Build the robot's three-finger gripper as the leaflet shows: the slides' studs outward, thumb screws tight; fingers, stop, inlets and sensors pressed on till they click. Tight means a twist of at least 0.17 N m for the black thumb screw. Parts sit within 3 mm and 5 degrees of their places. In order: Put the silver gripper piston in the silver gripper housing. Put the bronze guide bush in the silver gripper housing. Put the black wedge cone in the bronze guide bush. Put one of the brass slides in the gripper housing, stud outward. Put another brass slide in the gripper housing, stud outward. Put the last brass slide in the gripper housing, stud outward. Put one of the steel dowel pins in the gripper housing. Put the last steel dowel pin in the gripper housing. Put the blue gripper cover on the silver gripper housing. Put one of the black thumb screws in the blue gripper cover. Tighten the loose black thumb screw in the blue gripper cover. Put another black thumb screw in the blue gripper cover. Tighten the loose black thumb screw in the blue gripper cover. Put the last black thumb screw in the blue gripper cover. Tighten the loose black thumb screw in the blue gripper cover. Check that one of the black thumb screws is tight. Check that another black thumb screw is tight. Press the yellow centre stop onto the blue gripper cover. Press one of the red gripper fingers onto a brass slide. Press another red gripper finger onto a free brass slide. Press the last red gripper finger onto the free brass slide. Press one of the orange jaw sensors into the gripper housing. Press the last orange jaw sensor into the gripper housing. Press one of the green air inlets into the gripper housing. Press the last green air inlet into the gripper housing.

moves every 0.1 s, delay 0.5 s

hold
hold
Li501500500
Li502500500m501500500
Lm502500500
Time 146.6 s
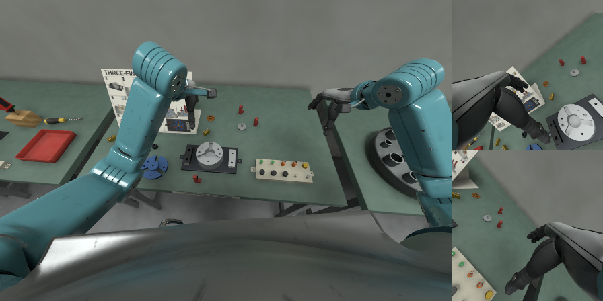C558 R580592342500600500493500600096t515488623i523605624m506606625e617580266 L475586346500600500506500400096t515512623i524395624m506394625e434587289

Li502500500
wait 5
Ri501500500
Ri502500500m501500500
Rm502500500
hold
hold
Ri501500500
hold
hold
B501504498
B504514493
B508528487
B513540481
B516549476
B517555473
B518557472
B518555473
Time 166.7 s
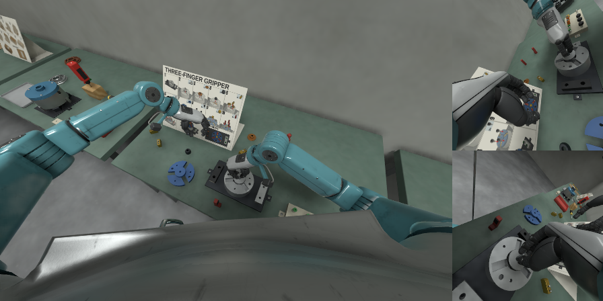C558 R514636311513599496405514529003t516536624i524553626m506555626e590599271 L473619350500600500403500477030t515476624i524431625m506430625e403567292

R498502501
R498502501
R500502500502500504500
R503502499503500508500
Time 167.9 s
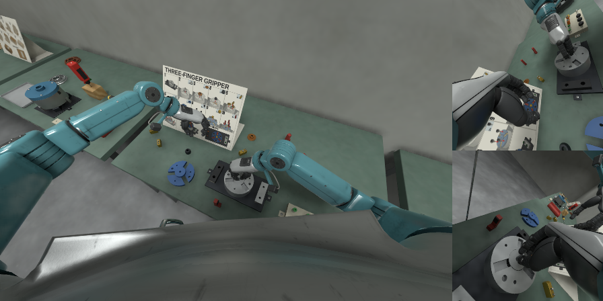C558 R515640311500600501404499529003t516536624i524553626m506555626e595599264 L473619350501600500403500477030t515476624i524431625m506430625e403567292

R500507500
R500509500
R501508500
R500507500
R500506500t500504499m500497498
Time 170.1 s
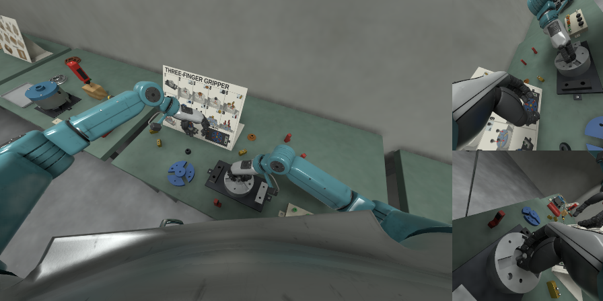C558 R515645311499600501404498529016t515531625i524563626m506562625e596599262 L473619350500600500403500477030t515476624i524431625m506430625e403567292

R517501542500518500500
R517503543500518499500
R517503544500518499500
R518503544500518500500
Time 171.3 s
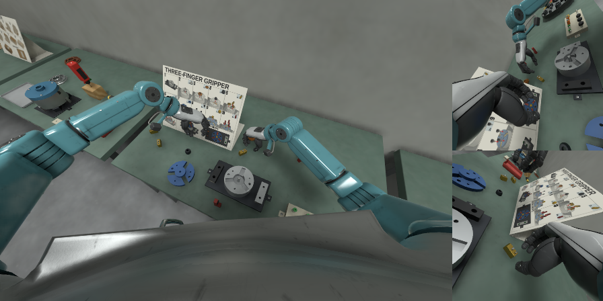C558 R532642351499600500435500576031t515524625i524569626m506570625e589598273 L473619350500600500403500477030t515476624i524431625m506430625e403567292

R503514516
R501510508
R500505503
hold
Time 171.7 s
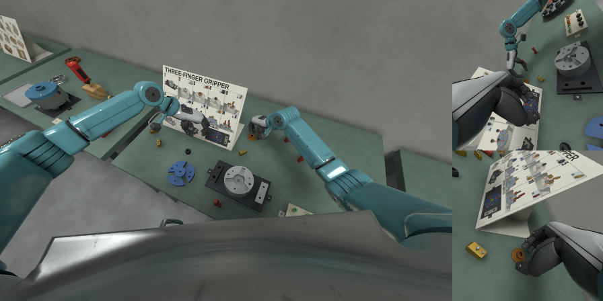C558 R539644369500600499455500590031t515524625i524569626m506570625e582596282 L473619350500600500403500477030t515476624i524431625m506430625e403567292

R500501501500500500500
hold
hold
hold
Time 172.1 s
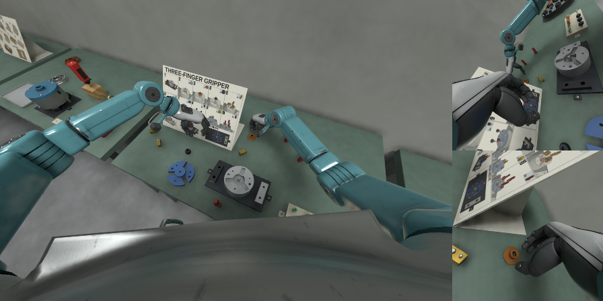C558 R540649375500600500460500592031t515524625i524569626m506570625e577594287 L473619350500600500403500477030t515476624i524431625m506430625e403567292

R498501500500502500500
R497503500500505500500
R495505500500508500500
R493506500500509500500
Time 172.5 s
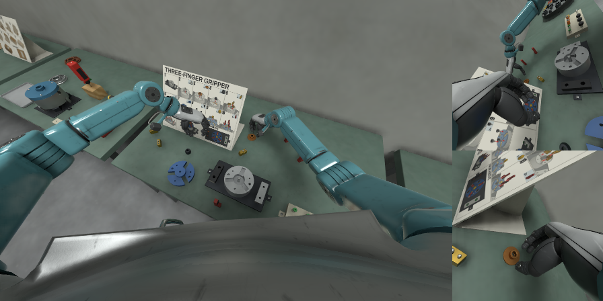C558 R540650375500600500460500592031t515524625i524569626m506570625e577594287 L473619350500600500403500477030t515476624i524431625m506430625e403567292

R493509500500509500500
R495511500501508500500
R497512500501505500500
R499512500
R499507500
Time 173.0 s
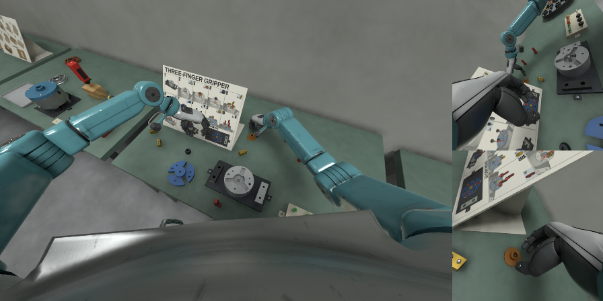C558 R539651375500600500466500594031t515524625i524569626m506570625e575595287 L473619350500600500403500477030t515476624i524431625m506430625e403567292

hold
hold
Rt500505500i500496500m500497500
Rt500507500i500494500m500495500
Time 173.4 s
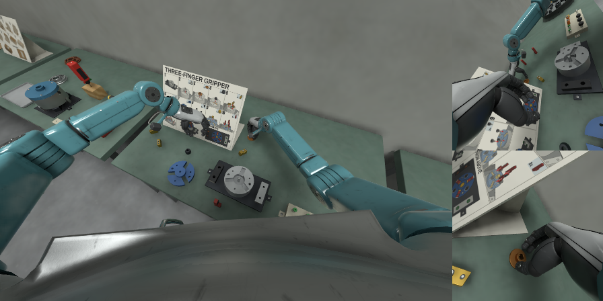C558 R537655375500600500476500597031t515524625i524569626m506570625e571597286 L473619350500600500403500477030t515476624i524431625m506430625e403567292

Ri500494500m500495500
Rt500506500i500493500m500495500
Rt500505500i500493500m500495500
Rt500505500i500493500m500495500
Rt500502499i500497499m500499499
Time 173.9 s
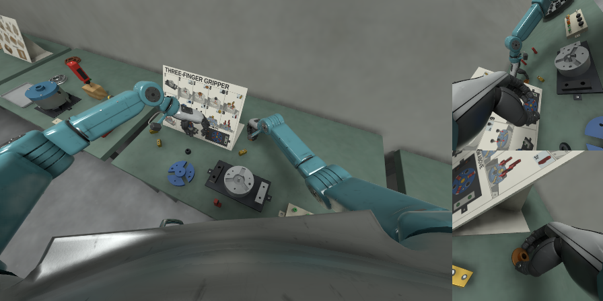C558 R537657375500600500476500597030t515525625i524569626m506570625e570597286 L473619350500600500403500477030t515476624i524431625m506430625e403567292

Rt500506498i499496498m500498499
Rt501510497i499496498m500497498
hold
Ri499495498m500496498
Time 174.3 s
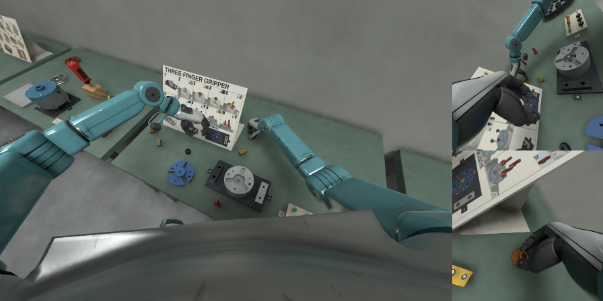C558 R537657375500600500476500597016t515531625i524561626m506564626e570597286 L473619350500600500403500477030t515476624i524431625m506430625e403567292

hold
R500499500m500496499
R500496500
R500493501
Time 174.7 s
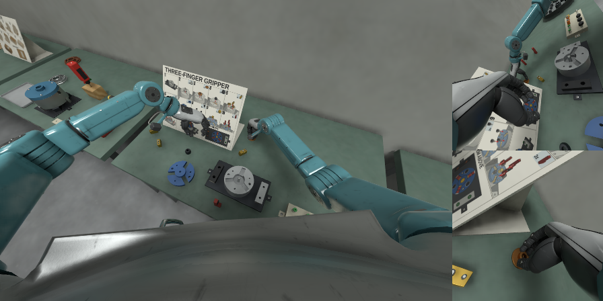C558 R537657375500600500476500597014t515532625i524560626m506563625e570597286 L473619350500600500403500477030t515476624i524431625m506430625e403567292

R500491501
R500490500
R500489500
R500491500
hold
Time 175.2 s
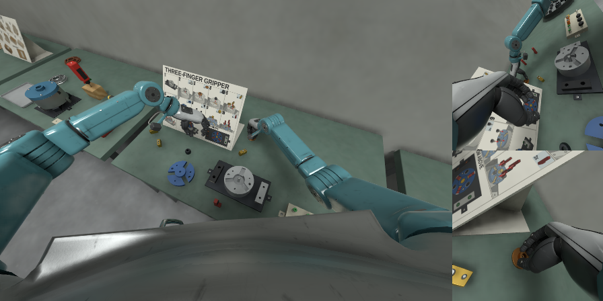C558 R537656375500600500476500597014t515532625i524559625m507562625e570597286 L473619350500600500403500477030t515476624i524431625m506430625e403567292

hold
R500499500
hold
R499499499
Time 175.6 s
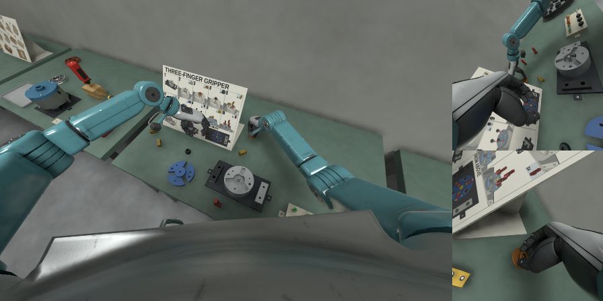C558 R537652375500600500476500597014t515532625i524559625m507562625e571597286 L473619350500600500403500477030t515476624i524431625m506430625e403567292

R497498493500498500500
R495496485499495500500
R492491473499491500500
R488488462500488500500
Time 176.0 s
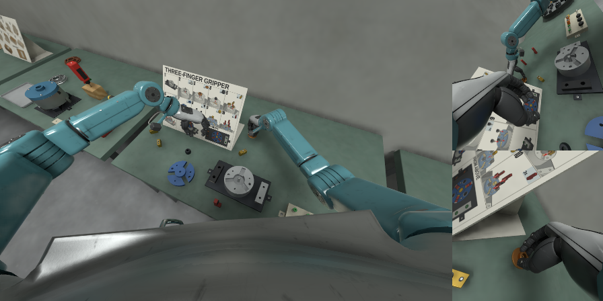C558 R537651376500600500476500597014t515532625i524559625m507562625e571596286 L473619350500600500403500477030t515476624i524431625m506430625e403567292

R485486454500486500500
R484486451499485500500t502510497i499496499
R484486450499484500500
R484486450499485500500
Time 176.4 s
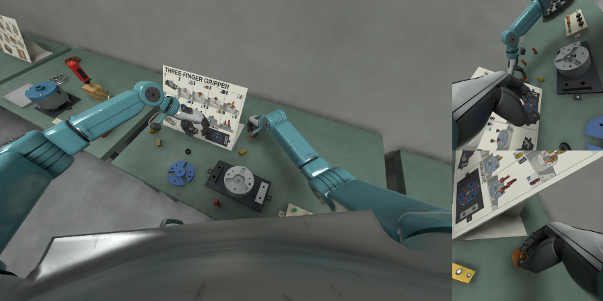C558 R536650373500600500473500596014t515532625i524559625m507562625e573597284 L473619350500600500403500477030t515476624i524431625m506430625e403567292

R484486449499485500500
R484485450499484500500
R483485450499484500500
R484485451499485500500
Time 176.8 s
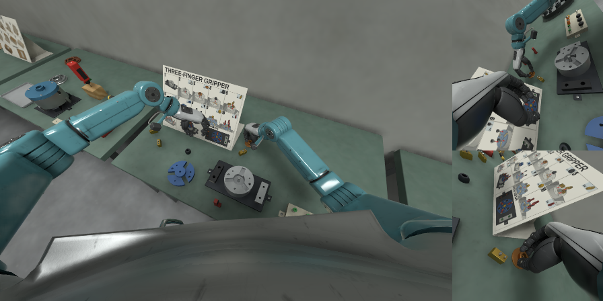C558 R530644355500600500455500590014t515532625i524559625m507562626e581601274 L473619350501600500403501477030t515476624i524431625m506430625e403567292

R484486453499485500500
R486490458499486500500
R490501472499491500500
R495511486499496500500
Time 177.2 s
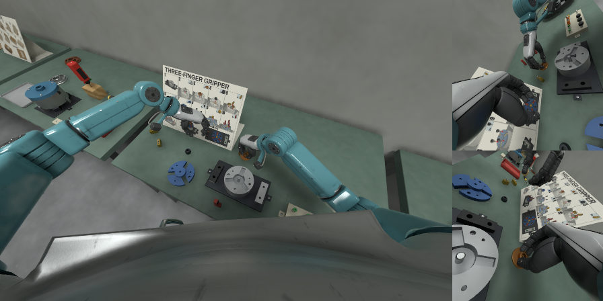C558 R523638334500600500437500577014t516533624i524560626m507563626e587603265 L473619350501600500403501477030t515476624i524431625m506430625e403567292

R499511496
R500506499
R500502500
R500501500
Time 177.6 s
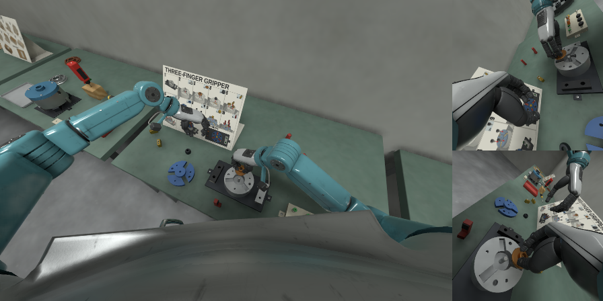C558 R516633315500600500422500562014t516533624i524560626m507563626e591603259 L473619350501600500403500477030t515476624i524431625m506430625e403567292

R500501500
hold
hold
hold
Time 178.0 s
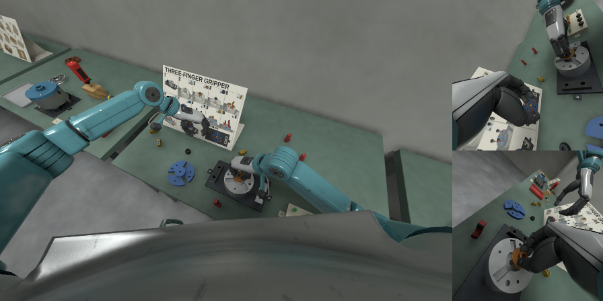C558 R515636311500600499420501559014t516533624i524560626m507563626e591603257 L473619350500600500403500477030t515476624i524431625m506430625e403567292

R500503499
R501505499499500500500t501508498m499495498
R501506499
R500504500
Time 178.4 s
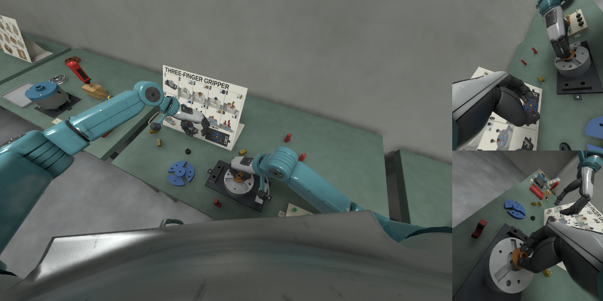C558 R515637311500600499420501559014t516533624i524560626m507563626e591603257 L473619350500600500403500477030t515476624i524431625m506430625e403567292

R500503500
R500503500
R500503500
R500503500
R500502500
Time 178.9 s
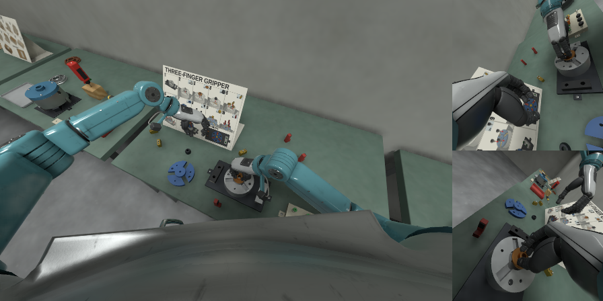C558 R515639311500600498420501559014t516533624i524560626m506562626e592603256 L473619350500600500403500477030t515476624i524431625m506430625e403567292

R500502500
hold
hold
R500500500t500509498
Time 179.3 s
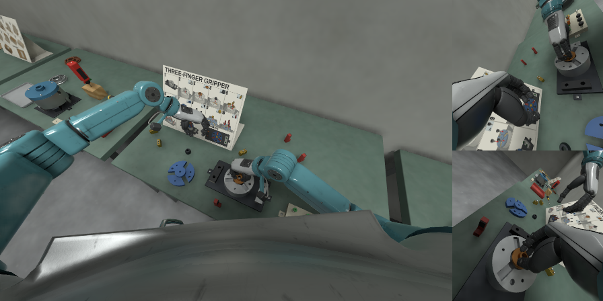C558 R515640311500600498420501560014t516533625i524560626m506562625e592603256 L473619350500600500403500477030t515476624i524431625m506430625e403567292

hold
hold
R500502500 L496504500500497500500t500505500i500495500m500495500
R500504500 L491509500500494500500
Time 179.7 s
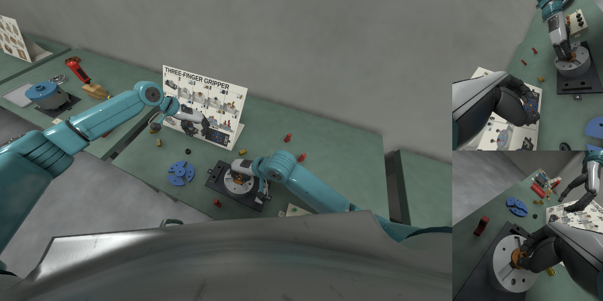C558 R515641311500600498420501559014t516533625i524560626m506562625e592603255 L473619350500600500403500477030t515476624i524431625m506430625e403567292

R500505499 L485517500500490500500
R500505500 L480522501500486501500
R500505500 L476526501500484501500
R500504500t500507498i500497499m500497498 L475527501500483500500
